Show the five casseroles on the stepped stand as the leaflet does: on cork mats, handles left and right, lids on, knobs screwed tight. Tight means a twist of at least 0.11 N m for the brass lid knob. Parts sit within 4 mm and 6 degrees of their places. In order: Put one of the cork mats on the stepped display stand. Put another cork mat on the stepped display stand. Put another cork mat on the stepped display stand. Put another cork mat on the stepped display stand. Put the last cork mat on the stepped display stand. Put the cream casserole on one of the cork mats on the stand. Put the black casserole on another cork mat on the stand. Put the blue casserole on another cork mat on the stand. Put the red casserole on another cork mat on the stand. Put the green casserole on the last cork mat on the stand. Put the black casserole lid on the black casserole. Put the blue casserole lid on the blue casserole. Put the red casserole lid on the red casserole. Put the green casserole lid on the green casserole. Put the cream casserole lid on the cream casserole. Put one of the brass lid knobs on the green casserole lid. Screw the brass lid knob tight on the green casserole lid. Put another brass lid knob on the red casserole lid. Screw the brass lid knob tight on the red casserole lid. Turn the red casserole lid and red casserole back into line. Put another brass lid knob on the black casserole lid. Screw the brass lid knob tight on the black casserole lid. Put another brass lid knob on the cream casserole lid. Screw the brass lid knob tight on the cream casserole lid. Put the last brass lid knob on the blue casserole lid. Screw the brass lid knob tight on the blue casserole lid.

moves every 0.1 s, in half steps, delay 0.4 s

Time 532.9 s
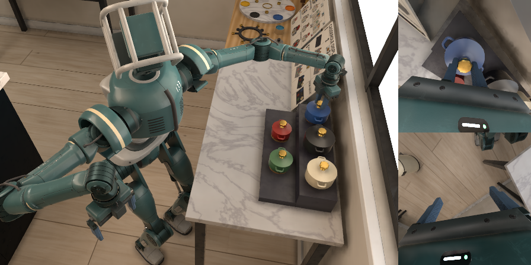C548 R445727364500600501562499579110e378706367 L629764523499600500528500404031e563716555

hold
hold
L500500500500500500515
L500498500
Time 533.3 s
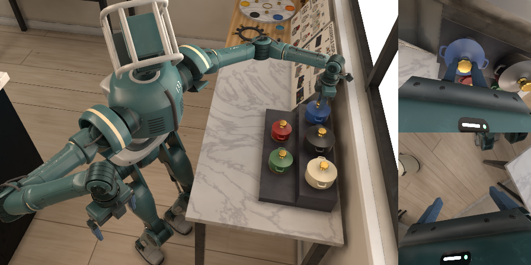C548 R445727364500600501562499579110e378706367 L630764523499600501493501400031e563715556

L502498500500496500500
L502498502500484500500
L500500500500452500500
L500500500500418500500
L500500500500402500500
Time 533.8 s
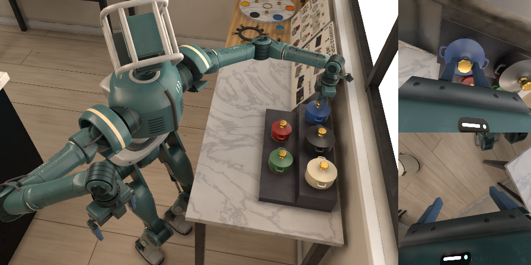C548 R445727364500600501562499579110e378706367 L630764523499600501492501400042e563715556

L500498500500398500500
L500498500500396500500
L500500500500398500500
L500500500500398500500
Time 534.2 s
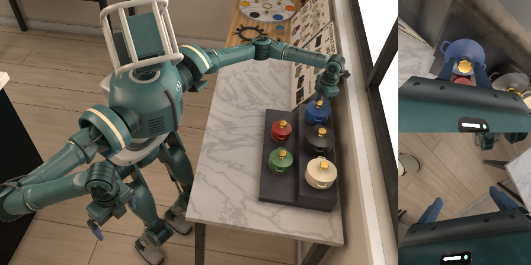C548 R445727364500600501562499579110e378706367 L630764523499600500528501404046e563715556

L500500500500400500500
L500500500500400500500
L500500500500398500500
L500500500500396500500e500496502
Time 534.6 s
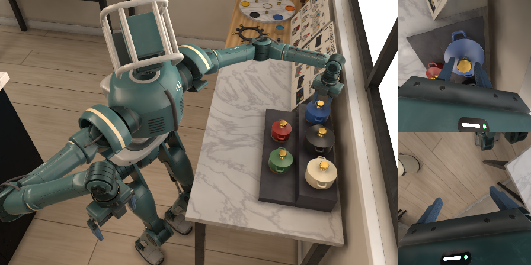C548 R445727364500600501562499579110e378706367 L629763523499600500587500450046e563716556

Re500500500 L498500500500398500500e500494500
L500500500500400500500e500498500
L500502500500400500500
L498502500500398500500
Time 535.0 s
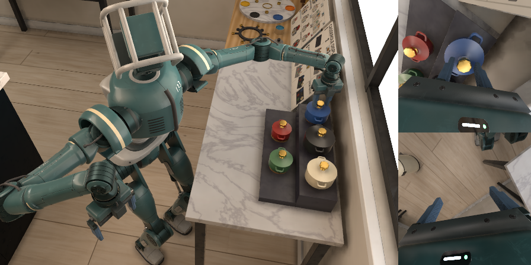C548 R445727364500600501562499579110e378706367 L630763522500600499597500524046e563717556

L498500498500398500500
L500500500500398500500
L500500500500398500500
L498500500498398500500
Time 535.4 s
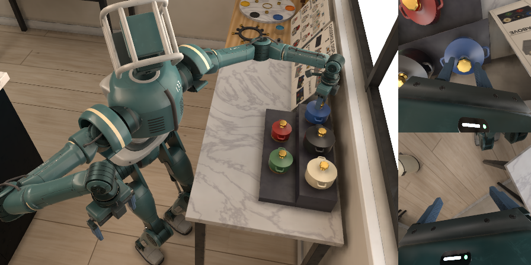C548 R445727364500600501562499579110e378706367 L630763522501600499553500585046e563716556

L500500498498400500500
L500500500500398500500e500498500
L500500500500398500500e500494502
L502498500500398500500
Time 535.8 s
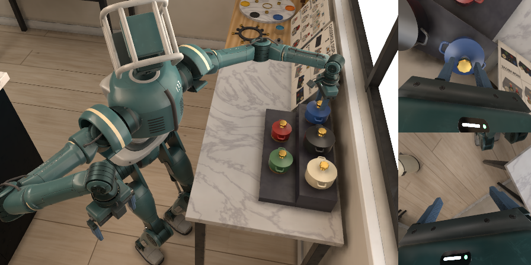C548 R445727364500600501562499579110e378706367 L631763522501600500478500598046e563717555

L502500500500398500500
L500500498500400500500
L498500500500400500500
L498500500500398500500
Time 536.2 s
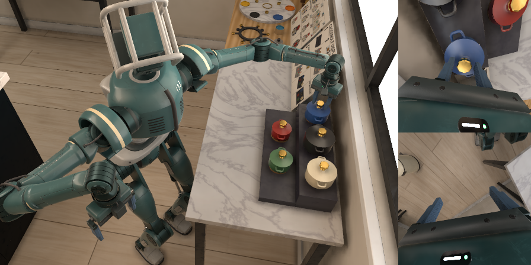C548 R445727364500600501562499579110e378706367 L631763522501600500416501555046e563717556

L500500500500404500500
L500502500500434500500
L500502500500468500500e500494502
L502500500500486500500
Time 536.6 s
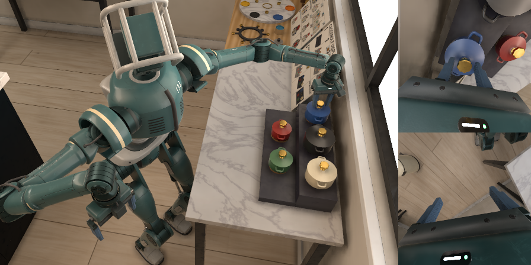C548 R445727364500600501562499579110e378706366 L631763523500600501402500481046e563718555

hold
hold
hold
L500500500500500500460
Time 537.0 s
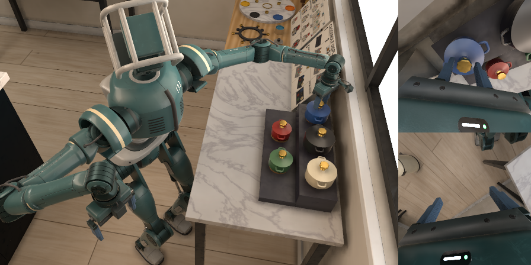C548 R445727364500600501562499579110e378706367 L630764523500600501423500436046e563718555

L500500500500500500460
L500500500500500500460
hold
hold
hold
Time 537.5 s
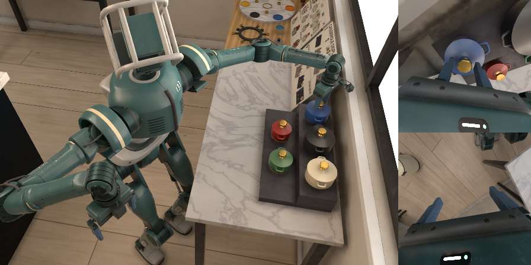C548 R445727364500600501562499579110e378706367 L631763523500600501425500434042e563717555

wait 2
L500502500500512500500
L500506500500530500500
L500506500500562500500
L500506500500592500500
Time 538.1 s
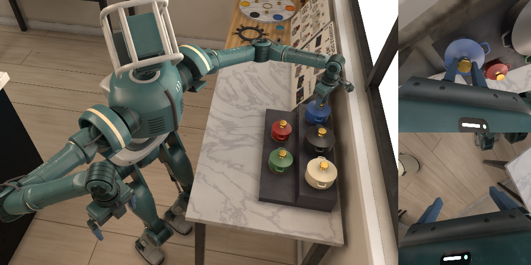C548 R445727364500600501562499579110e378706367 L631763523500600501425500434031e563717555

L500506500500606500500
L500506500500608500500
L500506500500610500500
L500508500500610500500
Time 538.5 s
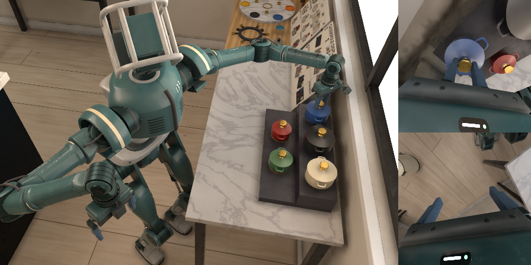C548 R445727364500600501562499579110e378706367 L631763523500600501407501463031e563718555

L500508500500610500500e499494504
Re500500500 L500508498500610500500
L500506500500610500500
L500506500500608500500
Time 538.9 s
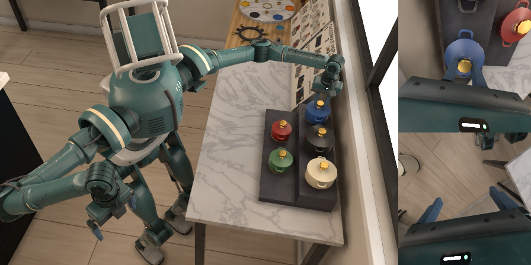C548 R445727364500600501562499579110e378706367 L631763522501600500409501542031e563718555

L502506500500608500500
L502506500500610500500
L502506500500612500500
L502506498500610500500
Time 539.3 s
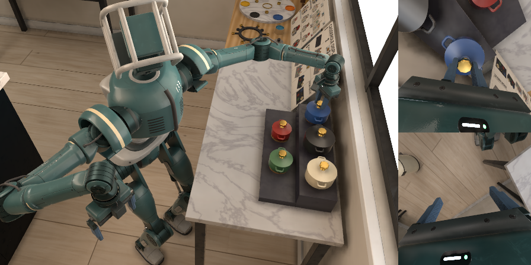C548 R445727364500600501562499579110e378706367 L631763522501600500469501595031e563716556

L500506498500608500500
L500506500500608500500
L500506500500610500500
L500506500500610500500e500494502
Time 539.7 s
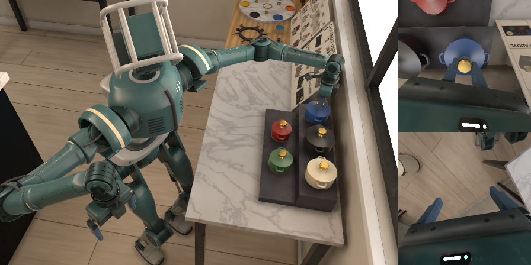C548 R445727364500600501562499579110e378706367 L630764522500600499548501588031e563717556

L500506500500608500500
L500506500500610500500
L500506500500610500500
L500506498500610500500
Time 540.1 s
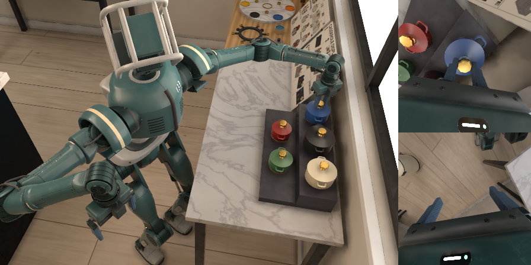C548 R445727364500600501562499579110e378706367 L629764522500600499597500524031e563717556

L500506498500608500500
L498508498500608500500
L498508500500610500500
L498508500500604500500e499494504
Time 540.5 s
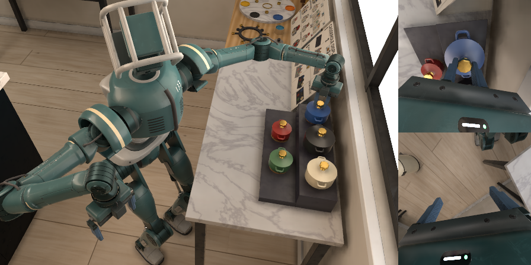C548 R445727364500600501562499579110e378705367 L629764523499600500584500446031e563716556

L498508500500572500500
L500508500500536500500
L500508500500514502500
hold
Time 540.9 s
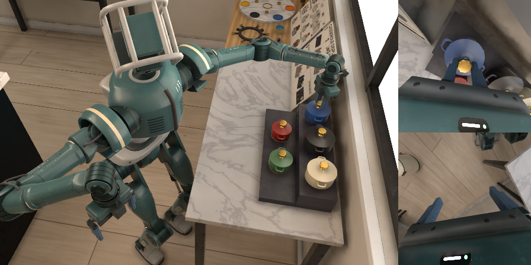C548 R445727364500600501562499579110e378705367 L630764523500600500519500402031e563716556

L498506500500502500500
hold
hold
L500502500500500500515
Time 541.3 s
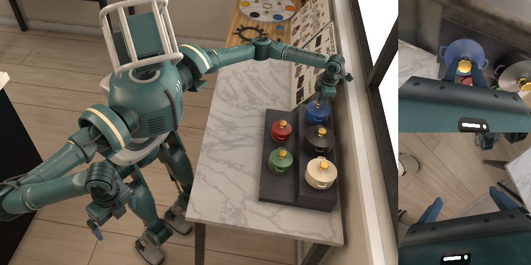C548 R445727364500600501562499579110e378705367 L630764523499600500493500400031e563715556

L500500502
L500498500500496500500
L500496500500486500500
L500498500500452500500
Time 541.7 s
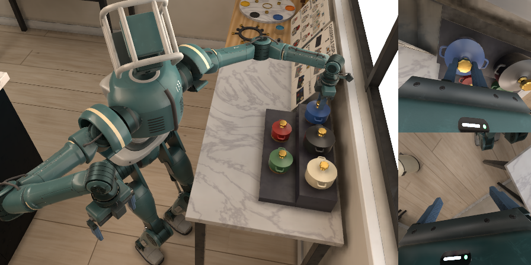C548 R445727364500600501562499579110e378705367 L630764523500600500493500400031e563715556

L500500500500418500500
L500500500500404500500
L500500500500398500500
L500502500500398500500
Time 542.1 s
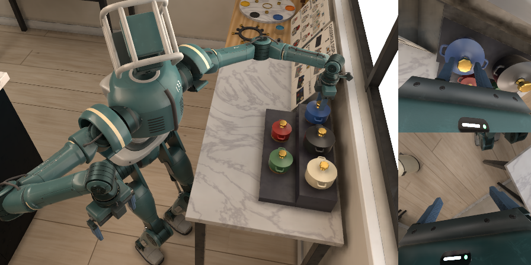C548 R445727364500600501562499579110e378705367 L630763523500600501502501400046e563715556

L500502500500398500500
L500500500500400500500e500496502
Re502506498 L500500500500400500500e500494502
L500498500500400500500
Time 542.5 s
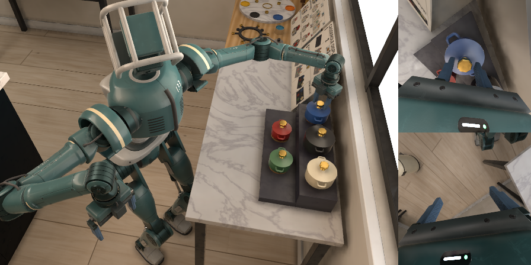C548 R445727364500600501562499579110e378705367 L629763523500600500569500427046e563716556

L500500500500398500500
L500502502500398500500
L500500500498398500500
L500500500498398500500
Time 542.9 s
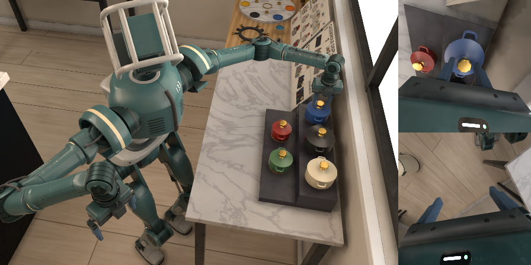C548 R445727364500600501562499579110e378707366 L629763522500600500600500494046e563716556

L500500500500400500500
L500500500500400500500e502496498
Re500500500 L500500498500398500500e500496500
L500500500500400500500e500498500
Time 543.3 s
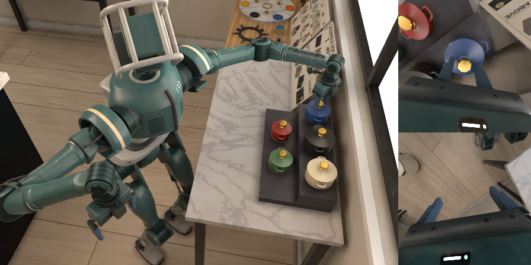C548 R445727364500600501562499579110e378706367 L630763522500600499576500565046e563717556

L500500500500400500500
L500498500500398500500
L500500500500404500500
L500502500500434500500
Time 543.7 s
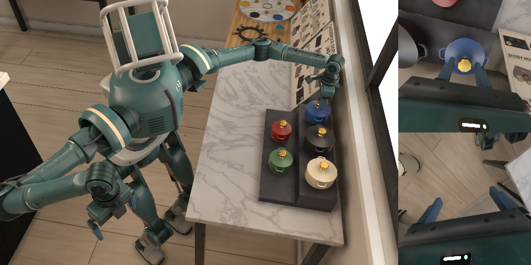C548 R445728365500600501562499579110e378705367 L630763522501600500510500600046e563716556

L500502500498468500500
L500500500498488500500
L500500500500496500500
hold
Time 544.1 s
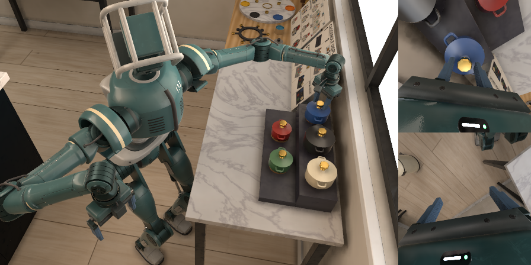C548 R445727364500600501562499579110e378706367 L631763522501600500442500581046e563717555

hold
L500500500500500500460
L500500500500500500460
L500500500500500500460
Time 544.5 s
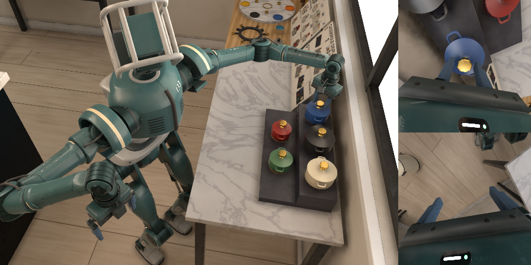C548 R445727364500600501562499579110e378706367 L631763522501600500434501575046e563717555

L500500500500500500467
hold
hold
hold
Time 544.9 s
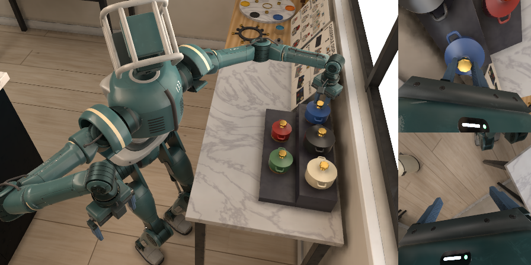C548 R445727364500600501562499579110e378706367 L631763522501600500434500575032e563717555

hold
L500502500500512500500
L500504498500530500500
L500504498500560500500
L500502498500588500500
L500504498500602500500
L500504498500606500500e500494502
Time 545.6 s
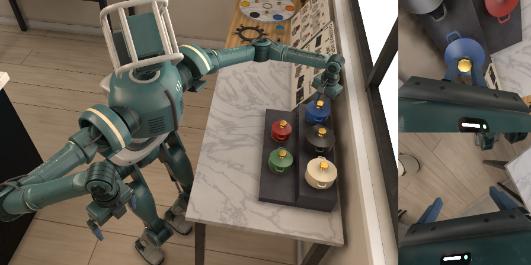C548 R445727364500600501562499579110e378706367 L631763522501600500437500578031e563717555

L500504500500606500500
L500504500500606500500
L500502500500604500500
L500502500500606500500
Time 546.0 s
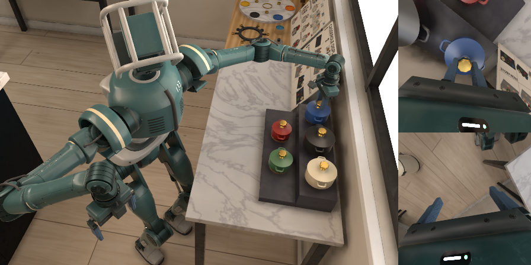C548 R445727364500600501562499579110e378706367 L631763522501600500491500600031e563717555

L500502500500604500500
L500502500500604500500
L500502500500606500500e500494502
L500502500500606500500e500492502
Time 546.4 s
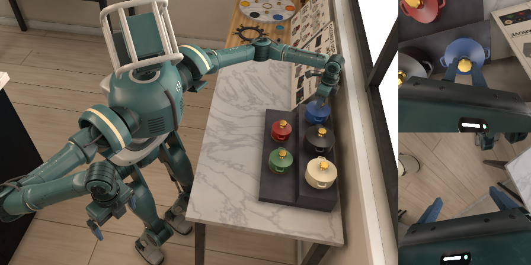C548 R445727364500600501562499579110e378706367 L630763521500600499565500576031e563717556

L500502500500604500500
L500502500500604500500
L500502500500604500500
L502502500500606500500
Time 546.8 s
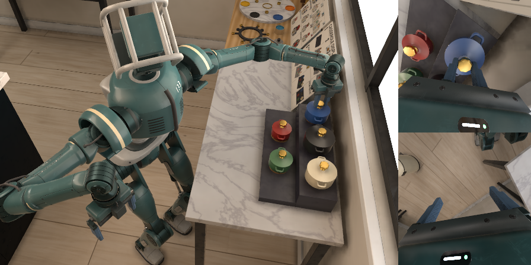C548 R445727364500600501562499579110e378706367 L629764522500600499600500506031e563716556

L502504500500606500500
L500504500500598500500
L500504500500568500500
L500504500500534500500
